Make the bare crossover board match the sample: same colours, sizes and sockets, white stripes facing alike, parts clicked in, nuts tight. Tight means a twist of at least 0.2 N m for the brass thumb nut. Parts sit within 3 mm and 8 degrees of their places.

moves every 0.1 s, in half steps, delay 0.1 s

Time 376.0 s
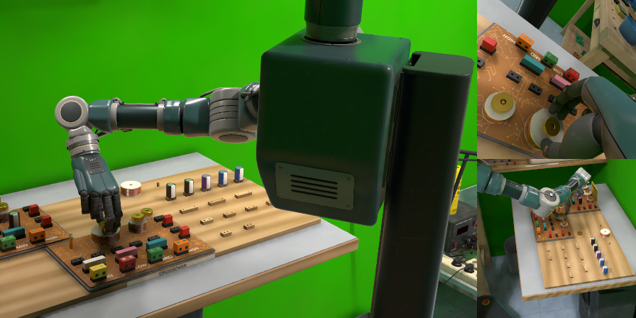C521 R438660574500600500554500416034t515522624i524572625m506571625r490541566l478539559e501605586

Rm500499500
R501500496500504500500t500504500i500496500m500495500
R501500496500506500500
R503500499500508500500i500496500m500495500
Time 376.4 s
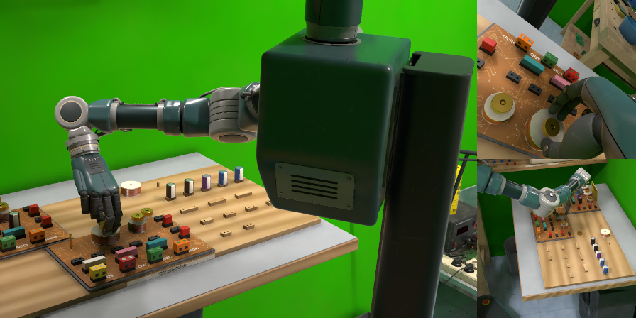C521 R438660574500600500553500415030t515524624i524570625m506569625r490541566l478539559e501606586

R503498499502506501500t500503500i500496500m500495500
R503500499502506501500t500503500i500496500m500495500
R501500496500506500500i500496500m500495500
R501500496500506500500t500501500i500496500m500499500
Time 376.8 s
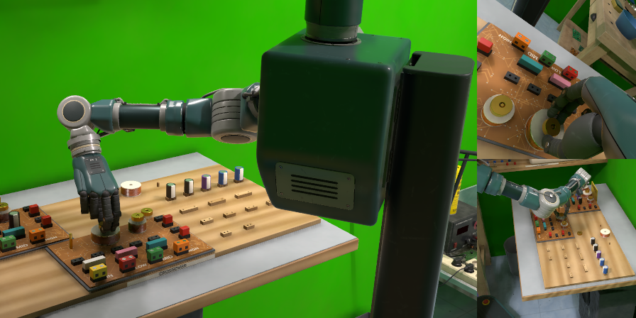C521 R438660574500600500549500413022t515527624i524565625m506563626r490541566l478539559e502606587

R503500499500508500500t500498500i500495500
R503500499500518500500t500501500i500499500m500498499e511498510
R501500498500532500500t501509498i499498499m500494498r500500499l501500499
R501498498500552500500t501515496i499495498m500492497r500500497l501500497
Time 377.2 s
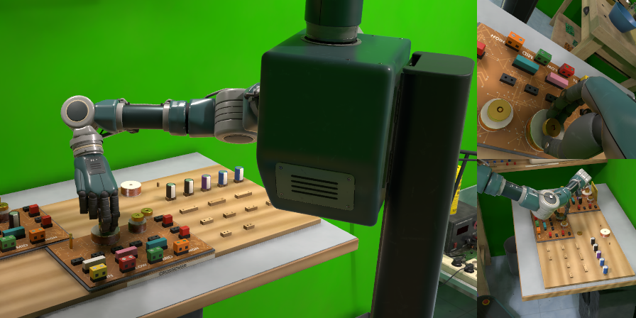C521 R438660574500600500540500408021t515526624i524562626m506562626r490541566l478539559e504606588

R501498498499572502500t502518495i499491497m500490496
R501498498501590503500t501517495r500500497
R501496498502604501500t501517495m500490496r500500497l501500498
R503498499500610500500l501500498
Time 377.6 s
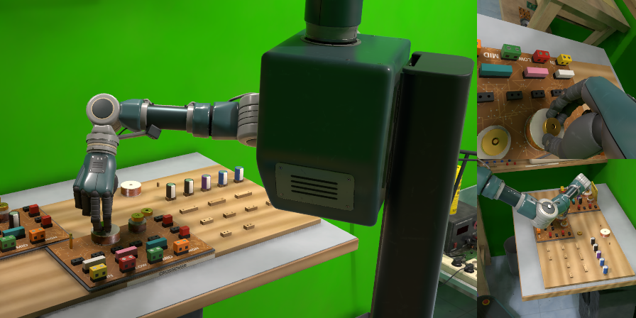C521 R438660574500600501487501401018t515529624i524562625m506562625r490540562l479539556e516609592

R503498499499612502500r500500497l500500498
R503498497499612502500t502517495l500500498
R501498496501610503500r500501497l500500498e575528489
R499498496501608503500e556570451
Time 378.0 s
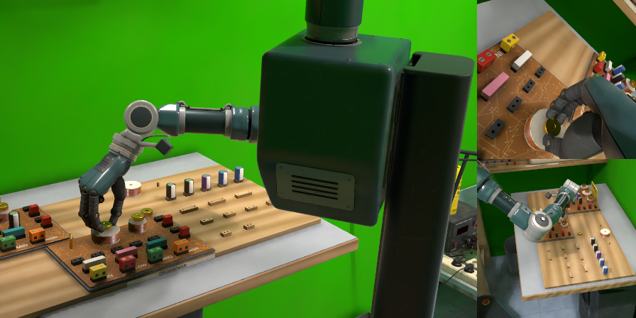C521 R438660574501600500421501439018t514529624i524562625m507562626r490540559l479540554e535612595

R501498496501612503500t503517495m499489495r500501498l500501498e538586428
R501498496500614500500
R501498496500614500500
R501500496502614501500r500501499l500501499
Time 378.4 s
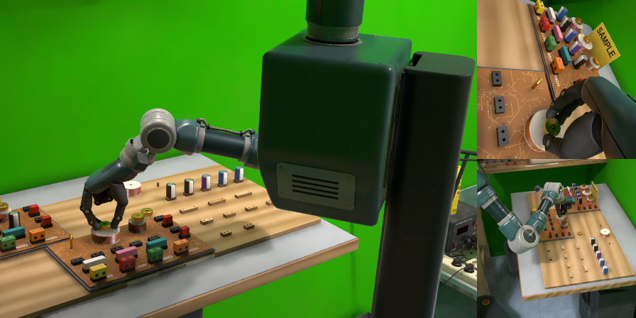C521 R438660574500600499401500513018t515529624i524562625m506562625r490541557l478540552e543626584

R501498496503616499500
R501498496503616499500
R501498496503616499500r499501499l500501500
R501498496503602499500
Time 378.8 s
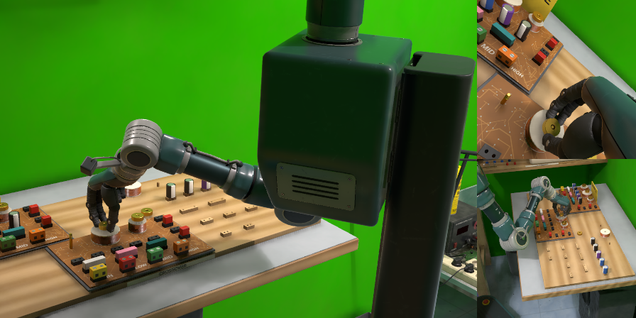C521 R438660574499600500441500581018t515529624i524562625m506561625r490542556l478541551e534638566

R501498496501582498500
R501496496501554498500
R501496496501526498500
hold
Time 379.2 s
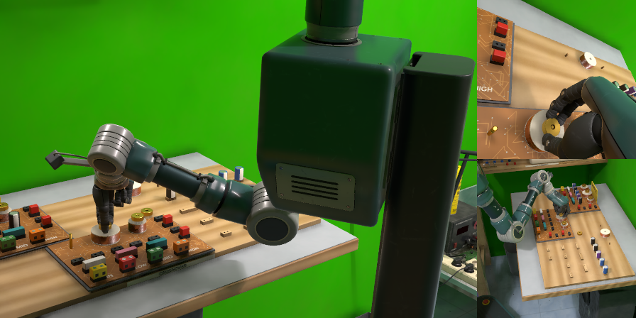C521 R438660574499600500488500599018t515529624i524561625m506561625r489543556l478542551e521641552

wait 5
R499496496
hold
hold
R499496496500494500500t501509498i499496499m500495498
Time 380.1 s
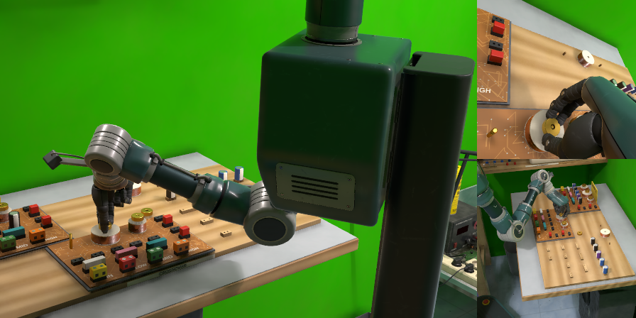C521 R438660574500600500489500599018t516529624i524562625m506561625r489543556l478542551e520641552

R499496496500486500500t500499500i500499500m500499500
R499496496500468500500i500501500m500501500
R499496496500448500500t500498500i500502500m500501500
R501498498500422500500t500498500i500502500m500502500e561488564
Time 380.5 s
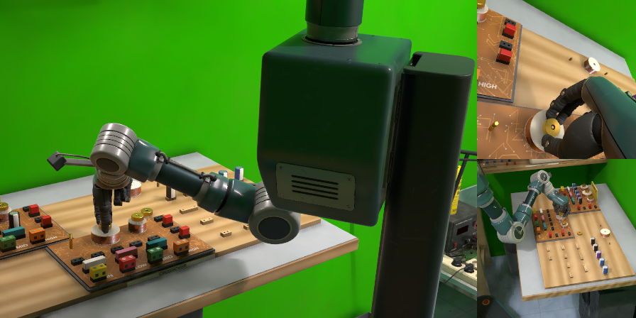C521 R438660574500600500473500596021t516527624i525563625m506563626r489543556l478542551e522641554

R501498498500402500500t500497500i500503500m500502499
R503500499500392500500t500494500i500507500m500508499r500500503l501498502
R501498498499390502500t500496500r500499504l500499503
R501498498499390502500i499505500m500505500r500498507l501498506
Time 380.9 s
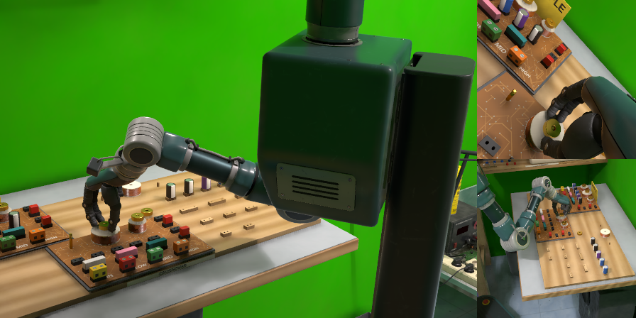C521 R438660574501600501418500558030t515523624i524568625m506569625r490542557l478541552e535637568

R503498499500390500500l500499503
R503498499498390499500r500501503
R503498499497390501500r500500502l501499503
R500498500497390501500r500500502
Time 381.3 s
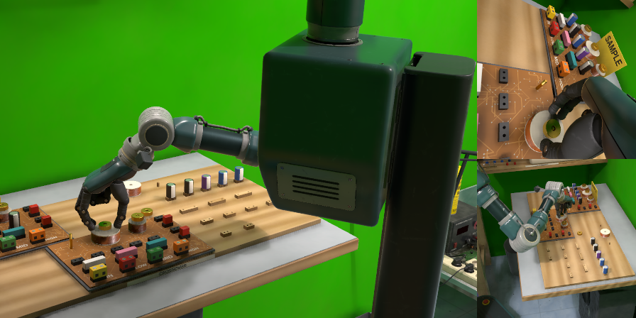C521 R438660573501600501401501483035t515522624i524572625m506572625r490541563l478540556e542624585

R500498500498390499500
R501498498498390499500r500500501l500500502e427480506
R501498496498390499500r500499501
R501498496498390499500
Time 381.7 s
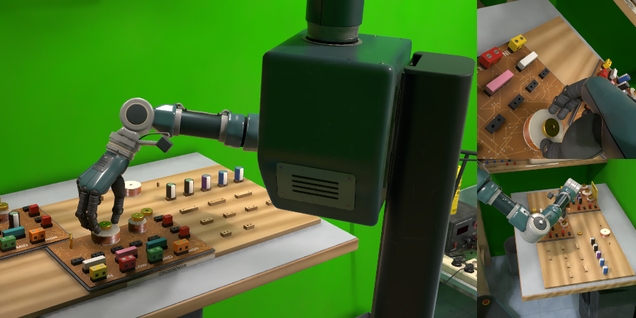C521 R438660573500600501441501419035t515522624i524572625m506572625r490541565l479539559e532616591

R503498499498388499500
R503498497498388499500
R501498496501392498500
R501498496503410499500e419460484
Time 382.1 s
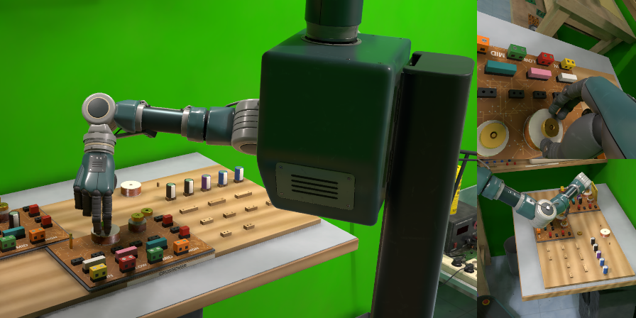C521 R438660573499600499515500401035t515522624i524572625m506572625r490540566l478539560e513612589

R503498499501432498500e443458494
R504496501501462498500
hold
hold
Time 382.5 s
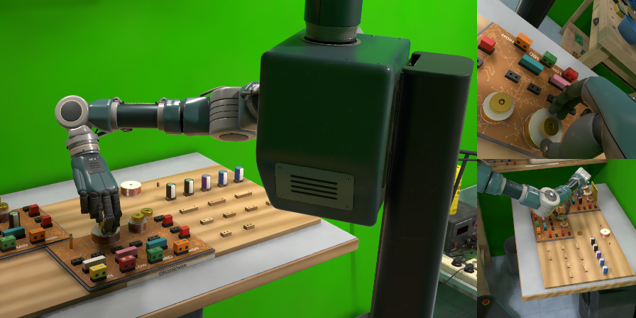C521 R438660574499600500553500415035t515522624i524572625m506572625r490540566l478539560e502605587

hold
R501500496
hold
R503502497
R503502497
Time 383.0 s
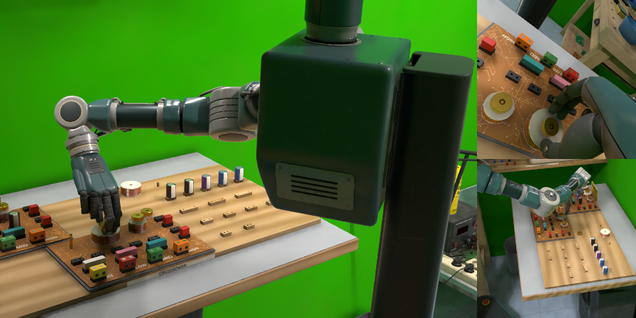C521 R438660573500600500553500415035t515522624i524572625m506572625r490540566l478539560e501605587

hold
hold
R501498498500502500500t500502500i500497500m500497500
R503498499500506500500t500505500i500495500m500495500
R503498499500508500500i500495500
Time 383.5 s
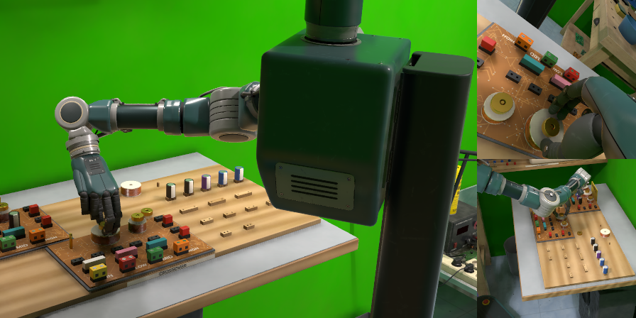C521 R438660573500600500552500415033t515523624i524570625m506570625r490540566l478539560e501605587

R503500499502506501500t500504500i500495500m500495500
R501500498502506501500t499503500i500495500m500495500
R501498498500506500500t499503500i500495500m500495500
R501498498500506500500t500499500i500494500m500495500
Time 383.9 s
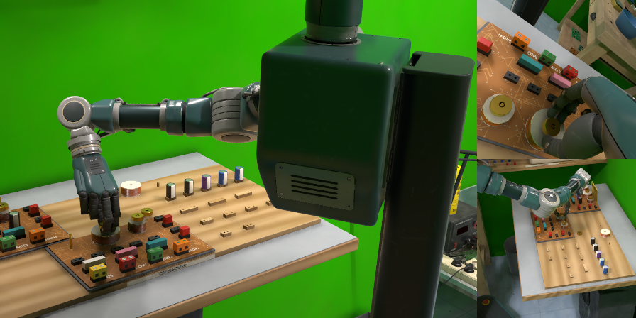C521 R438660574500600500548500412022t515527624i524564626m506564625r490540566l478539560e502606587

R501498496500510500500t500501500i500498500m500499500
R501498498500524500500t501508498i499496498m500497498r500500499l501500499
R503500499500540500500t501516496i499493497m500495497r500500497l501500497
R501500498500560500500t502520494i498491496m500492496e548510520
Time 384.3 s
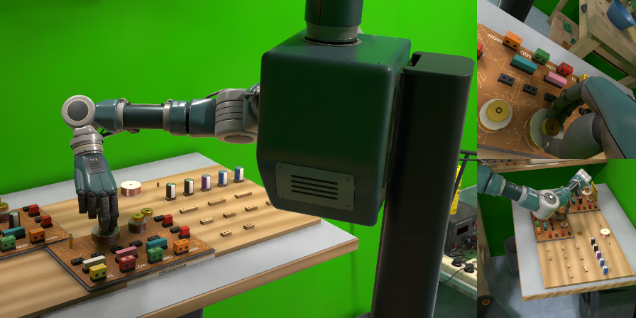C521 R438660574500600500537500407020t515528624i524563626m506562625r490540565l479539559e504606588

R501498496499578502500t502515496i499492498m500494498r500500497l501500497
R501498496501598503500t503512497i499494498r500500497l501501497
R501498496499610502500
R501498498500616500500t503513497i498493498r500500497l500500498
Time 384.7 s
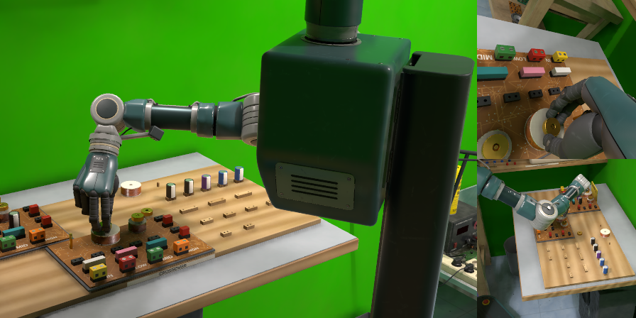C521 R438660574500600501479501402018t514529624i524562625m506562625r490540561l479539555e518609592

R501498496500618500500t503515496i498492498m499493497r500501497l500500498
R501498496499616502500t503517495m499492497l500500498e585532490
R501498496499616502500t503518495i498491497r500501498l500501498e568570453
R501498496501614503500r500501498e546580437
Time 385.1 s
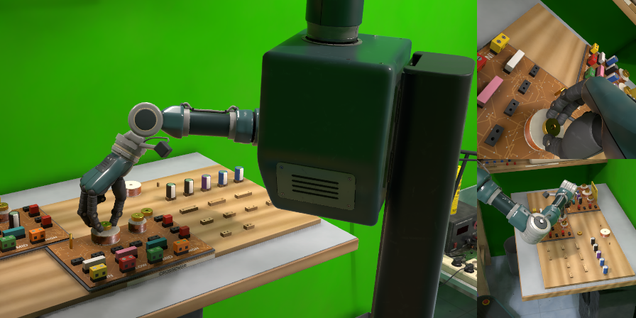C521 R438660574500600500414500449018t514529624i524562625m506562625r490541558l479540553e537613595

R501498496502612501500l500501499
R501500496502612501500
R501500498502614501500t505517495r500501499l500501499
R501498498502618501500
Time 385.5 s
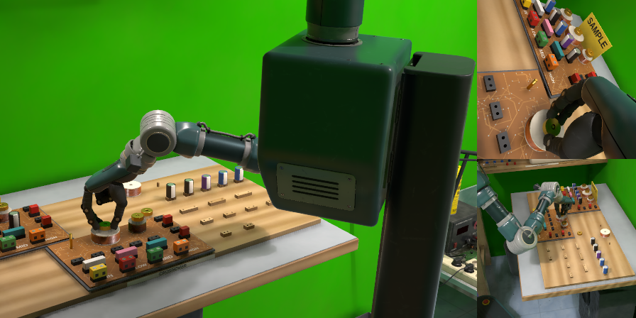C521 R438660574499600500403500525017t514529624i523562625m505562625r490541557l478541552e543627582

R501498498501618498500
R501498496501608498500
R501498496503592499500
R501498496503574497500
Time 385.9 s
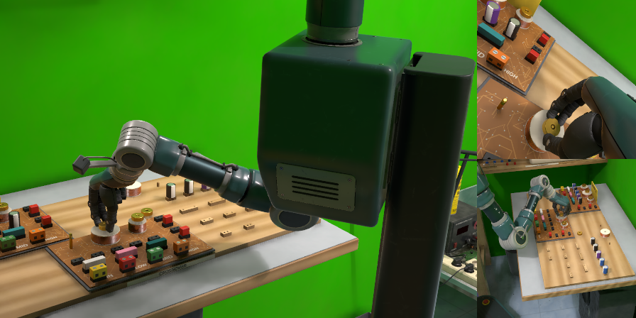C521 R438660574499600499449500586018t514529624i523562625m505562625r490542556l478541551e532639564

R501500498501558496500
R501500498501536498500
hold
R503498497501504498500
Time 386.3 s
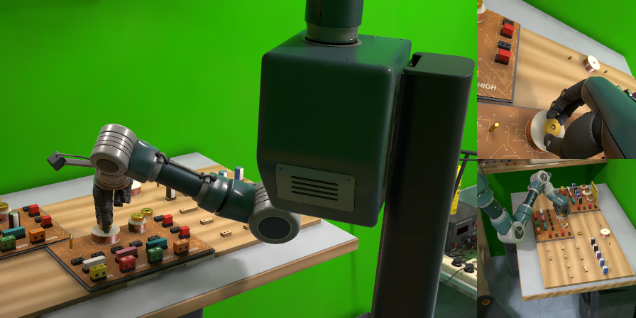C521 R438660574499600500481500598017t513529624i523562625m505562625r490542556l478541551e522641554

hold
hold
R503498499500498500500t505515496i499492498m500493497r500501499
R503498499500494500500t502506499i499497499m500497499r500501500
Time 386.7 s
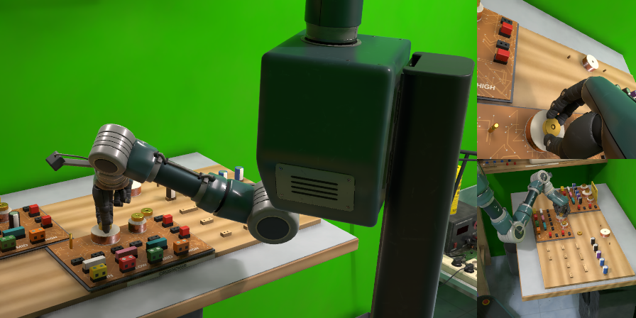C521 R438660574500600500481500598017t513529624i524562625m505562625r490542556l478541551e522641554

R503498499502494501500t500499500i500501500m500501500r500499500
R501496498502494501500t500499500r500499500
R501494498500492500500t500499500i500502500m500502500
R501494496500486500500t500499500i500502500m500502500
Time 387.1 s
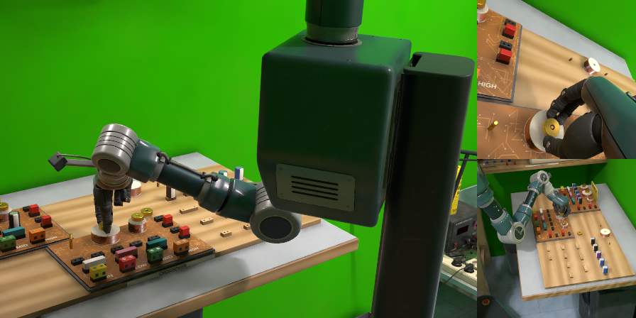C521 R438660574500600501477499597021t513527624i524563625m506563625r490542556l478541551e523641554

R503490499500462500500t500496500i500505500m500505500r500500501
R503488499500438500500t501494500i500507500m500507500r500499504l501498503
R502486501500422500500t501496500r500499503l501498505e557480565
R503488499500418500500t502498500m501504500r500499506l500499504e557472571
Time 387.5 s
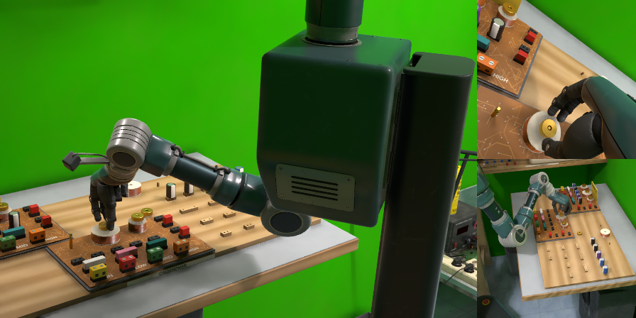C521 R439658574500600500448500585032t514523624i524569625m506569625r490541558l479540553e528640560

R501486498500418500500t501500500l500500502e552464572
R501486496500426500500r500499504l500500502
R501488496499452502500
Rr500500502l500500502
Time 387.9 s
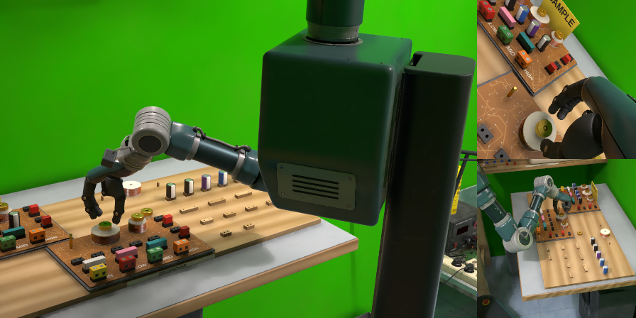C521 R439656574500600501412500547035t515522624i524571625m507572625r490540564l478539556e538634573

Rl500500502
R501498498500500500500r500500502
Ri500501500
Rt500496501i499506501m499496498
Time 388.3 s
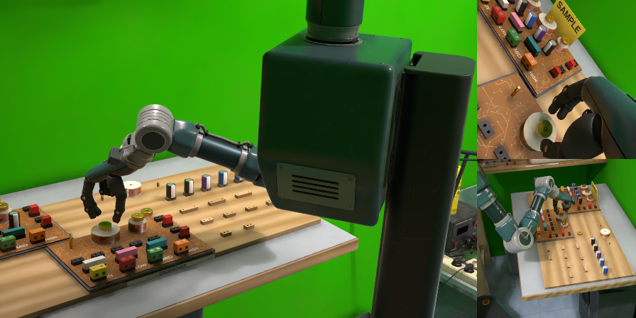C521 R439655574500600501410500543035t515522624i524571625m507572625r490540566l478539559e539633575

Rt500486502i497517502m499483487
Rt500475501i494525501m499474469
Rt501472498i494524498m500477460l501500501
Rt500479496i494518496m501489468
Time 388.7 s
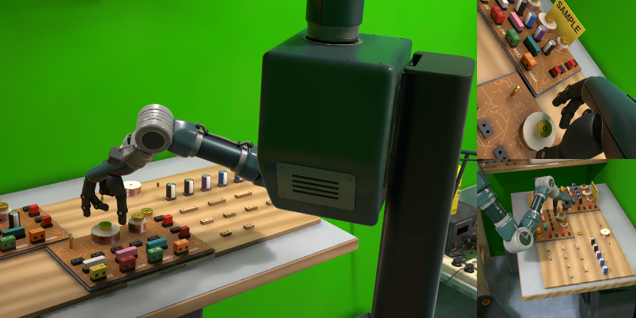C521 R439655574500600501410500543053t515503626i520593627m505549603r491540566l478539559e539632575

Rm501498480
Rt500496499m500500491
Rm500500495
Rt500507502i500498501
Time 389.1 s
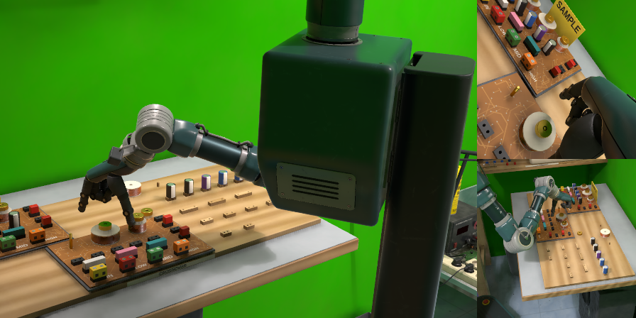C521 R439655574500600501410500543072t515488623i515606624m506544576r491540566l479539560e539632575

R501500496t500513502i500492502
R501502496t500515500i500489501
R501504498t500511497i500488501
R501506498t500508492i500489494
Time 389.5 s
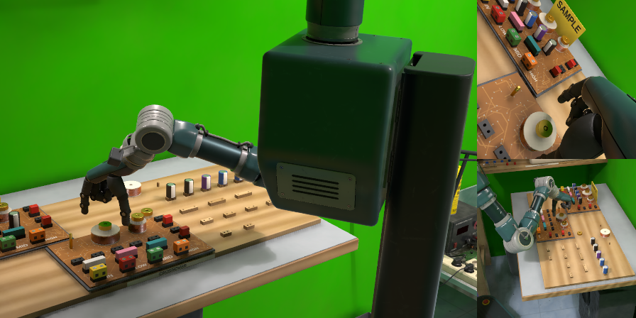C521 R439656574500600501410500543053t515502625i515596625m506544575r491540566l479539560e539633575

R501506498t501510486i500488487
R501508498t501510485i501488483
R501508498t501511489i501490488
R501508498t500505494
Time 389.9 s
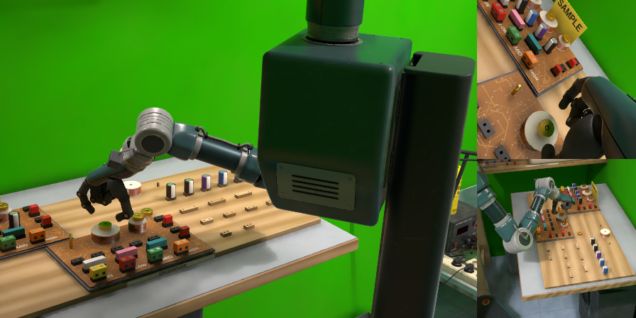C521 R439658574500600501410500543032t516514610i516579611m506544575r491540566l479539560e540633575

R501512498t500503498
R503516499
R503520497t500503500i500497499m500500499r500501499l500500499
R501520496t500501500i500498499m500500499r499500500l500499500
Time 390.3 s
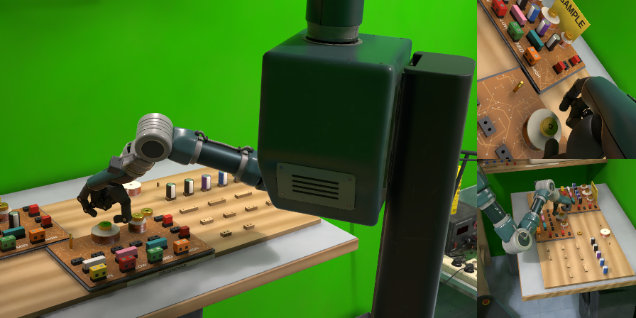C521 R439660575500600501410500543025t516519606i516575608m506544574r491540566l479539560e541633574

R501520496i500498499
R501518496t501504499i501495499m500500498r500500498l500500499
R501510496t501500500i500500501m500500501r500501500l500501500
Rt500503500i500497500m501500500r500501499l500500499
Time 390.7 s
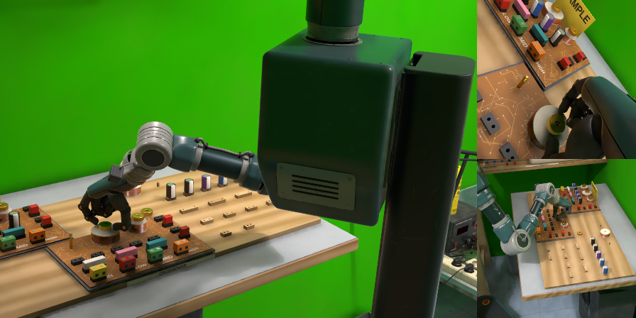C521 R439665574500600500410500543020t517522606i517571607m506544573r490540565l479539559e542634573

Rt500499501i500502501m500500501r500500501l500500501
Ri500501500
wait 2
R501498498
hold
R500498500
hold
R501498498
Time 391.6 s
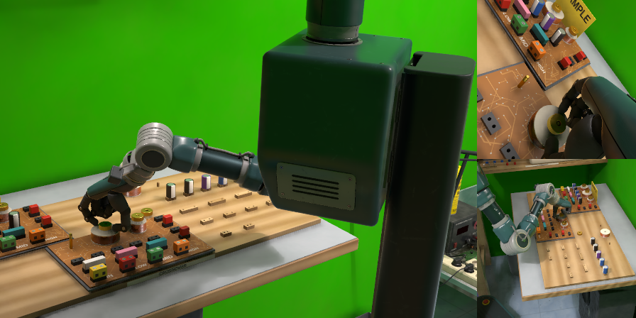C521 R439665574500600500410500543022t517521607i517572607m506544574r490540566l478539560e542634573

hold
Rt500505500i500495500
hold
R501500496500502500500
Ri501495500
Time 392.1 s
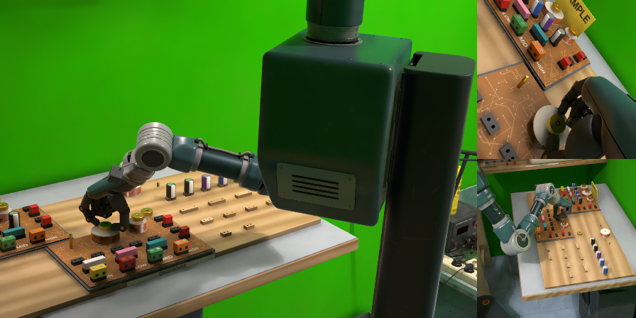C521 R439664574500600501410500543016t517525607i517568608m506544574r490540566l478539560e542634573

R499500496500504500500t501501500i501495500
R499498497500504500500t501502500i501495500
R501498498500504500500t500501500i500499500
R501498498500504500500t500505497i501495497m500500499r500500499l500500499
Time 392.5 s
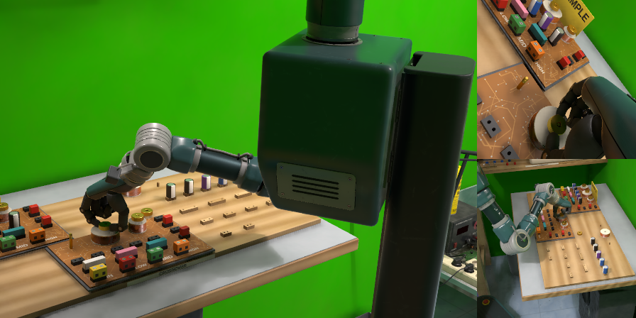C521 R438665574500600500411500546012t517526607i518564608m506544574r490540566l478539560e541635572

R501498498500506500500t501512495i502488494m500500497r500500497l501500497
R501498498500508500500t502518492i503483490
R501498498502514501500m500500497r500500497
R503498499502524501500t502519491i503482490m500500497r500500497l501500498
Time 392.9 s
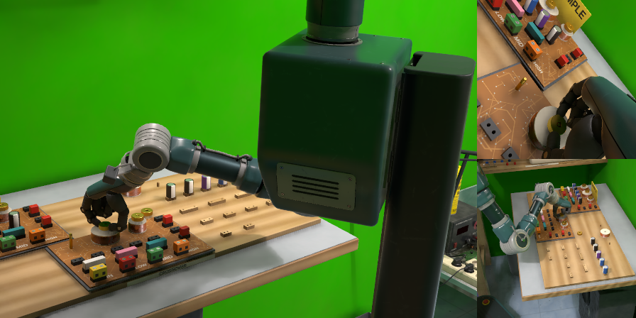C521 R438665574500600500413500550011t517528606i518564607m506544571r490540563l479539557e540635571

R503498499500534500500i504482490m500500497l501500498
R501498496500544500500m500500497r500500497l500500498
R500498494500550500500t503518491m500500497r500500497l500500498
R501498496500552500500
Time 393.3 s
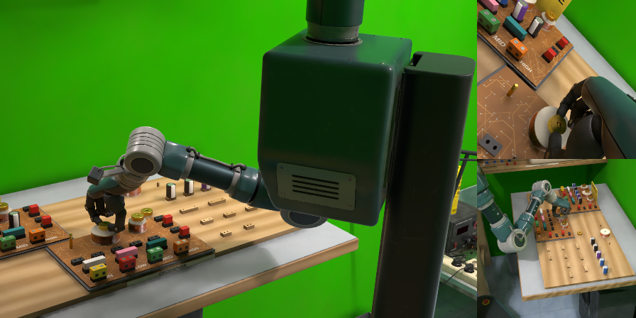C521 R438664574500600501429500570010t515528607i518564608m506544567r490540560l479539555e537638565

R501498496500552500500m500500497r500501498l500501498
R503498497500552500500
R503498497500552500500e459506466
R503498497500552500500t507518491m500501498r499501499l500501499
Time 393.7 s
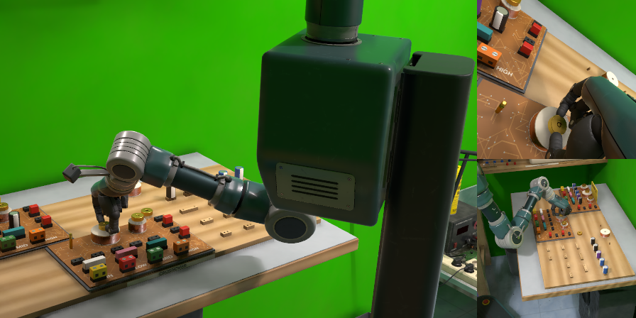C521 R438664574500600500459500591010t513529607i518564608m506544564r490541558l479540552e530642556

R503498497500544500500
hold
R503500497501508498500r500501499l500501499
hold
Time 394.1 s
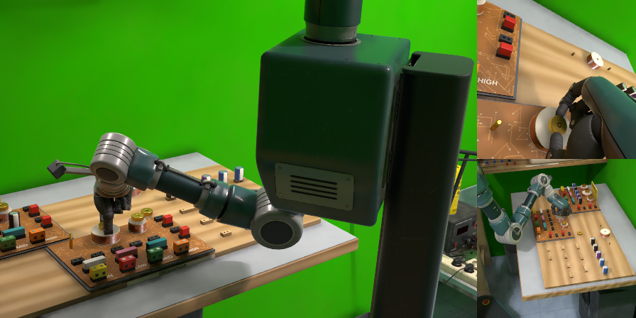C521 R438664574499600500481500598011t513529607i518564608m506545562r490541557l478541552e523642551

hold
R503498497500498500500t505511495i501489495
R503498497500494500500t500501500i500499500
R503498497500492500500t500499500i500501500l500499501
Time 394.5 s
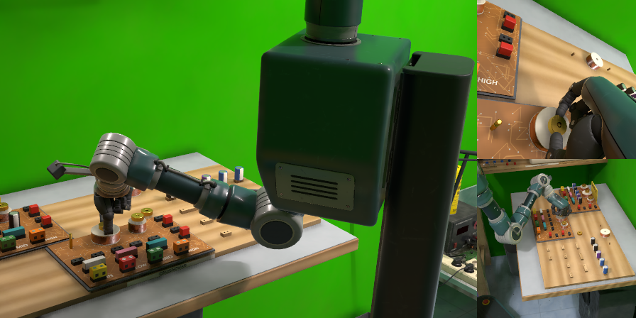C521 R438664574500600501480499598011t513529607i518564608m506545562r490542556l478542551e523642551

R503498497500490500500t499498500i500502500
R501498498500488500500t500497500i500502499
R501498498500484500500t500497501i500502500
R501500498500468500500t501494500i499507500m500499504r500499502l501500502
